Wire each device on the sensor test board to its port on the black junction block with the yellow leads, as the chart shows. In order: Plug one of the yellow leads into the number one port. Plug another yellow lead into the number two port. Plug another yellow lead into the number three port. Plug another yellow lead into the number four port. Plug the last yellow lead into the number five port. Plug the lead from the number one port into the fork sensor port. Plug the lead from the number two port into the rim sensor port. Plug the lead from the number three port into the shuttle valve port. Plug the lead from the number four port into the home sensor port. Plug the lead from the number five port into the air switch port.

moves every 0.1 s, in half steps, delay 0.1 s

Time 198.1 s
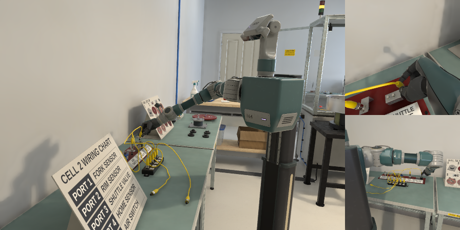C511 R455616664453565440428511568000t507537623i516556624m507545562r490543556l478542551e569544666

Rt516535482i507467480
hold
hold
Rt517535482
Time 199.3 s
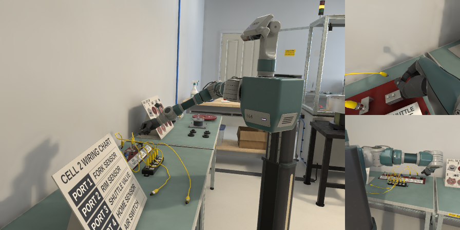C511 R455616664453565440428511568000t529553617i519542618m507545562r490543556l478542551e569544666

Rt486487508i497514508m500499512r500497510l501497509
Ri498513507
Ri498509506
Rt487492504i499503503r500500503
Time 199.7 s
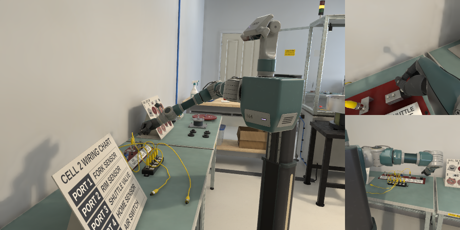C511 R455616664453565440428511568000t527551621i517548623m507543572r490540563l479539558e569544666

Rt488494503i499503501l500501500
Rt489497501i499501500m500500498r500500498l500501498
Rm500500497r500500497l500500497
Rt490495501m500500497r500500497l500500497
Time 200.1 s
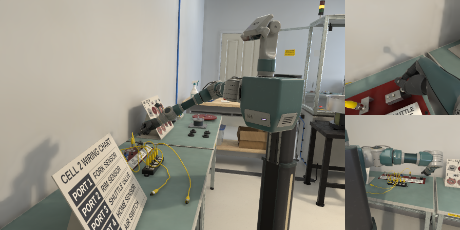C511 R455616664453565440428511568000t527551622i517549624m507544574r490540566l479539559e569544666

Rt490495501i498501501m500500497r500500497l500500498
Rt490495501i498502501m500500497r500501498l500501498
Rt491495501r500501498
Rt491495501i497503501
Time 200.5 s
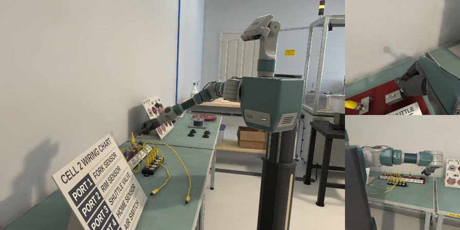C511 R455616664453565440428511568000t527550621i517548625m507544570r490541562l478539556e569544666

Rm500500499
Rt492495500i497504500
hold
hold
